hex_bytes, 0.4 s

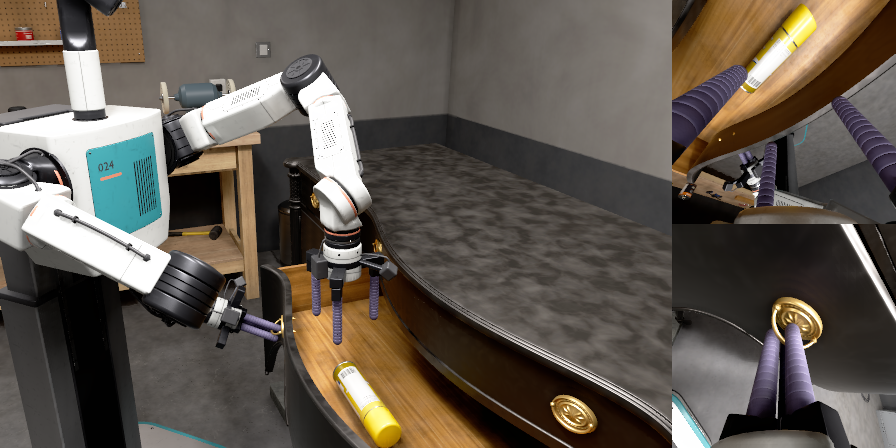R -144 721 1201, 90 42 8, 42 -91 4, 10. L 12 550 960, 1 100 0, -15 0 -99, 111. Camera 1476, 0 35 94, 100 0 0

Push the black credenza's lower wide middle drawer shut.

8BD922A548007FE801FFE7CB8307888008008030BD
